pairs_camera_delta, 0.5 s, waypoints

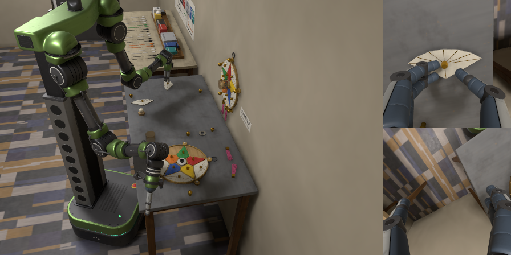R -167 310 1390, -4 76 64, 23 -62 75, 126, tips 0 -75 146, 12 74 147, -12 74 147. L -178 -367 2382, -4 77 64, 11 -63 76, 27, tips 0 23 145, 12 -21 146, -12 -22 146. Base. Camera 2110, 4 -77 -64

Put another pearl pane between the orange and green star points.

R: position x=+0 y=+0 z=+0 thumb thumb_x=+0 thumb_y=+0 thumb_z=+0 index index_x=+0 index_y=+0 index_z=+0 middle middle_x=+0 middle_y=+0 middle_z=+0 | L: position x=+0 y=+20 z=+13 rotation rx=-0.1 ry=+0.2 rz=-0.3 thumb thumb_x=+0 thumb_y=+0 thumb_z=+0 index index_x=+0 index_y=+0 index_z=+0 middle middle_x=+0 middle_y=+0 middle_z=+0 | base forward=+0 left=+0 turn_left=+0.0
